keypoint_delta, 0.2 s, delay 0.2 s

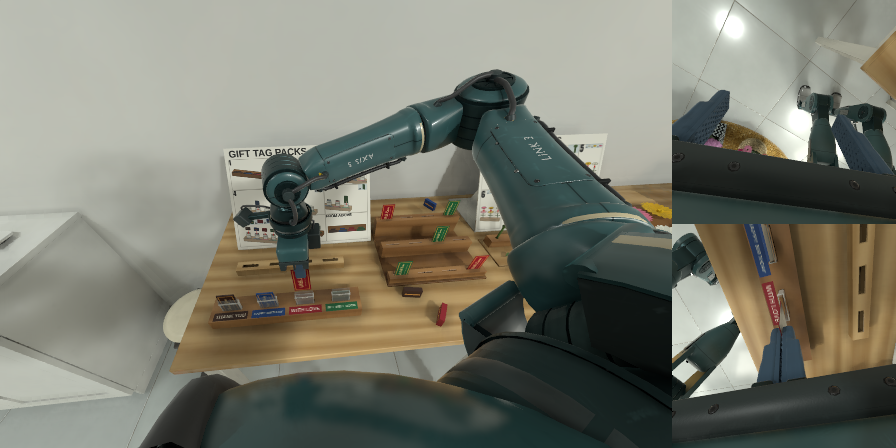R -73 378 276, 1 100 -2, -9 2 100, 0. L -485 319 23, 0 100 0, 88 0 47, 110. Base. Head -28 42. Camera 532, 0 67 74, 100 0 0

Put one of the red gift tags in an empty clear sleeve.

R500504500 L500500500
